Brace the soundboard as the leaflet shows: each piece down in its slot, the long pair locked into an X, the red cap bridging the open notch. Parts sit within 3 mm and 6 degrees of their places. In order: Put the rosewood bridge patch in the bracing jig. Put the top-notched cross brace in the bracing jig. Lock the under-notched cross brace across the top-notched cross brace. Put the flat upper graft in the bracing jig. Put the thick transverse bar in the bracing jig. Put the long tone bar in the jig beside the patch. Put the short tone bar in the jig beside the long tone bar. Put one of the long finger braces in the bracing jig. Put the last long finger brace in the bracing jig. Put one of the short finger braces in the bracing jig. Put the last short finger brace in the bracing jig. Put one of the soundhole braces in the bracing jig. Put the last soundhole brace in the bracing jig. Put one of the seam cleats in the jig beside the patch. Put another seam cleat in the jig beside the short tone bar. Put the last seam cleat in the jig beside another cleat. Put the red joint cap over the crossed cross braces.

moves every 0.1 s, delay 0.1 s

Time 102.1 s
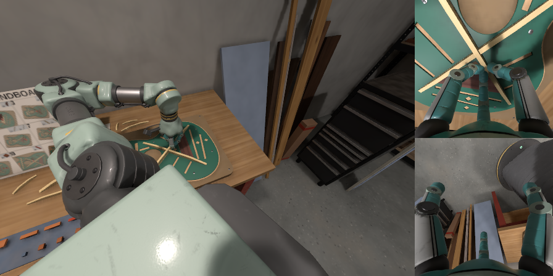C550 R610580237500600500409499541142t500418647i571541647m429541647e628532170 L465624349491600496409494541004t500516647i507496646m496497646e401559339 E545550

L499501500502500499500
L499501500502500499500
hold
hold
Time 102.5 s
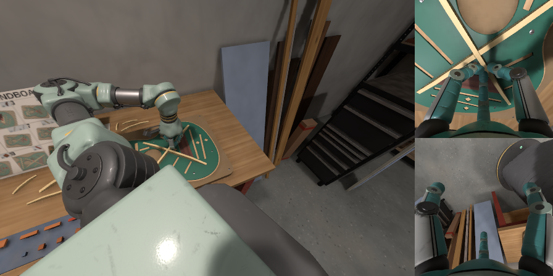C550 R610580237500600500409499541142t500418647i571541647m429541647e628532170 L465625349492600498409494541004t500516647i507497646m496497646e400560338 E545550

hold
L499500500t500492497i491505495m509506494
L498500501t500497499i497502498m503502498
Lt500501500i501500500m499500500
Lt500502500i502499500m498499500
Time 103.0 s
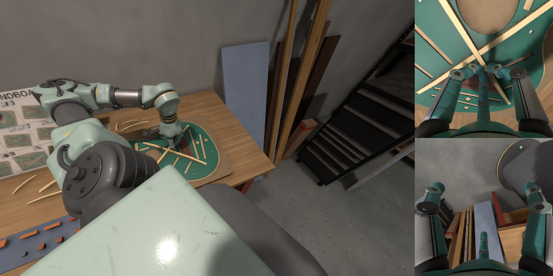C550 R610580237500600500409499541142t500418647i571541647m429541647e628532170 L464625349493600499409494541004t500516647i507496646m495496646e400560338 E545550

L499498500t500503500i502499500m497499500
L499495499t500504500i503499500m496499500
L499491499i507496500m490496500
L500486499t500499500i508496500m489496500
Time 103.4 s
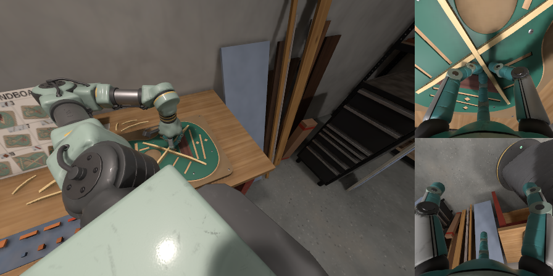C550 R610580237500600500409499541142t500418647i571541647m429541647e628532170 L464624349493600499409494541011t500520647i510494646m492494647e400560337 E545550

L501476498501500496500t500497500i505497500m493497500
L501468497501500492500i502499500m498499500
L501473497
L500484498
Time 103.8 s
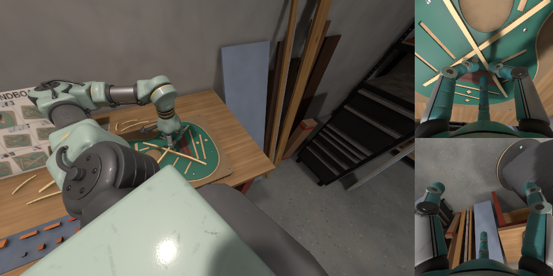C550 R610580237500600500409499541142t500418647i571541647m429541647e628532170 L465618349497600499409497541021t500518647i516491646m483491647e398561335 E545550

hold
hold
hold
hold
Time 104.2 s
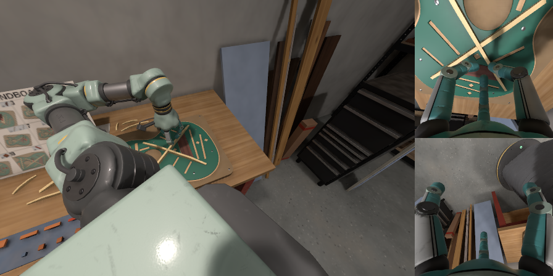C550 R610580237500600500409499541142t500418647i571541647m429541647e628532170 L465614349500600500409500541021t500518647i516491646m484491646e397562334 E545550

Lt500503501i502499501m498498501
Lt500519505i515491505m484491505
Lt500542505i535479505m465480505
Lt500552500i547473500m455474500
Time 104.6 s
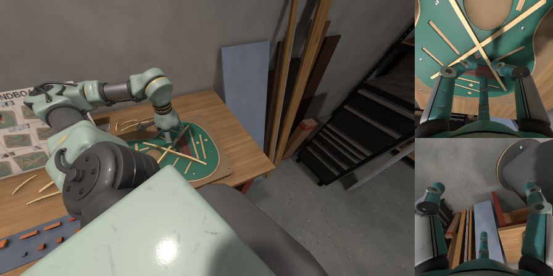C550 R610580237500600500409499541142t500418647i571541647m429541647e628532170 L465614349500600500409500541041t500530651i524486650m476486650e397561334 E545550

Lt500543495i540477495m460477495
Lt500525494
hold
Li504498499
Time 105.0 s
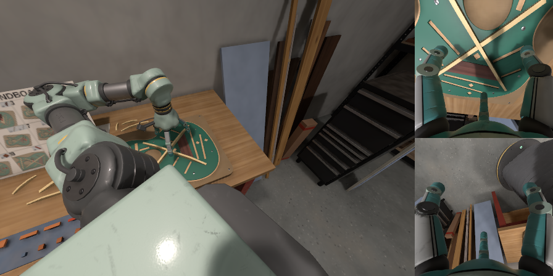C550 R610580237500600500409499541142t500418647i571541647m429541647e628532170 L465614349500600500409500541142t500580647i568460647m432461647e397561334 E545550

hold
hold
hold
B500499503
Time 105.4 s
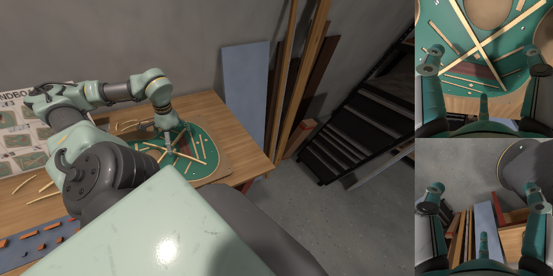C550 R610580237500600500409499541142t500418647i571541647m429541647e628532170 L465614349500600500409500541142t500582646i571459647m430459647e397561334 E545550

B499498510
B498496521
B496493533
L499498498 B495490544
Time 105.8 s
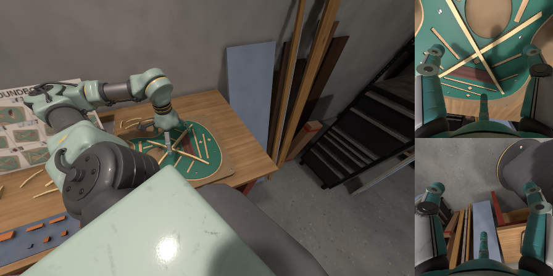C550 R610580237500600500409499541142t500418647i571541647m429541647e627532168 L465614349500600499409500541142t500582646i571459647m430459647e398561335 E545550

B495488553
B494487561
B493485568
B493484573
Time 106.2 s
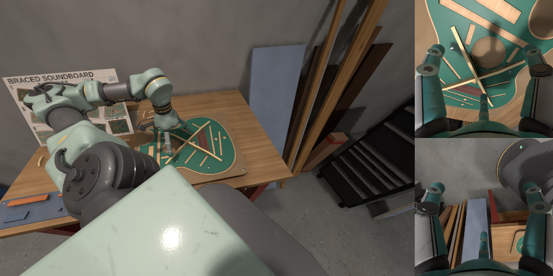C550 R610580237500600500409499541142t500418647i571541647m429541647e626532167 L465614349500600500409500541142t500582646i571459647m430459647e399562337 E545550

B493483577
B493483579
B493483579
B493483576
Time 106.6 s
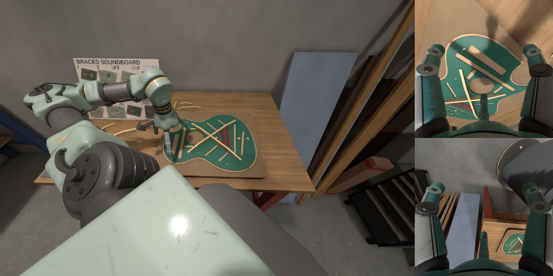C550 R610580237500600500409499541142t500418647i571541647m429541647e626532167 L465614349500600500409500541142t500582646i571459647m430459647e400562338 E545550

B493484573
B493485568
B494487561
B495489552
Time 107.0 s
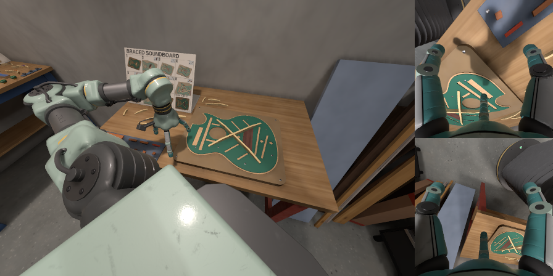C550 R610580237500600500409499541142t500418647i571541647m429541647e626532168 L465614349500600500409500541142t500582646i571459647m430459647e399562337 E545550

B496491543
B497493532
B498495521
B499498510
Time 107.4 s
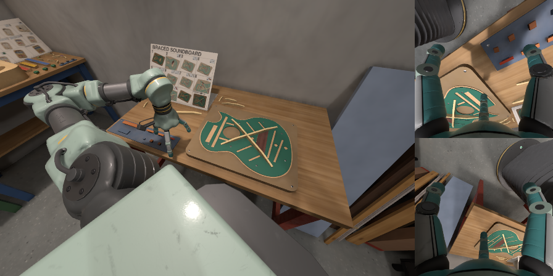C550 R610580237500600500409499541142t500418647i571541647m429541647e628532169 L465614349500600500409500541142t500582646i571459647m430459647e397562335 E545550

hold
hold
L484499509500511500500t500497500i498501500m502501500
L468499518500523500500t500488500i491505500m510506500
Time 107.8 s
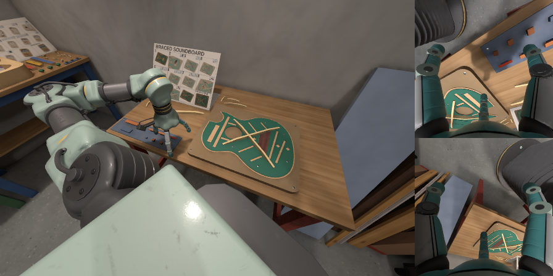C550 R610580237500600500409499541142t500418647i571541647m429541647e628532170 L465614349500600500409500541142t500582647i571459647m430459647e397562334 E545550

L450499527500535500500t500488500i490506500m510506500e475498465
L440498533500543500500t500490500i491505500m510505500e474483463
L432497538500549500500t500493500i491505500m509505500e476468465
Re500499501 L428496542501553500500t500495500i491505500m510506500e483457471
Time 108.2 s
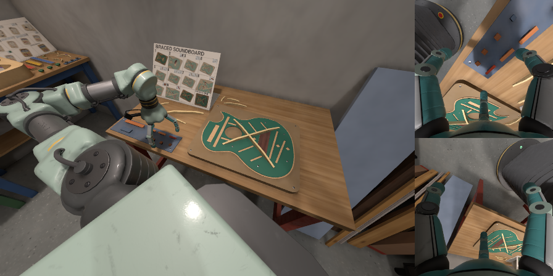C550 R610580237500600500409499541142t500418647i571541647m429541647e628532170 L449614358500600499432501573121t500568647i560466647m441466647e390561324 E545550

L427497546501555500500t500495500i491505500m510506500e491452481
L427498548501556500500t500494500i491505500m510506500e499452492
L428498548501554500500t500493500i491505500m510506500e507453503
L428498547501553500500t500492500i491505500m510506500e512460511
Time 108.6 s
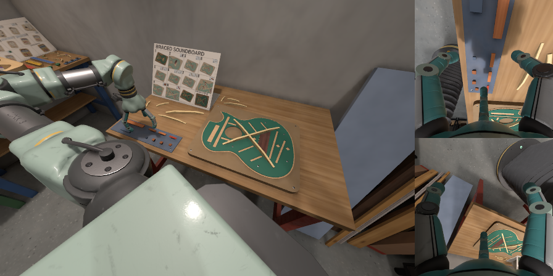C550 R611580237500600500409499541142t500418647i571541647m429541647e628532170 L425614374501600498488502599098t500561647i548472647m454473647e386546316 E545550

L437506540502544500500t500492500i491506499m510506496e513476516
L451518530502532500500t500492500i490506495m510506491
L469524518501519501500t500492500i490506491m511506487
L484521509501509501500t500491499i489506487m509505490
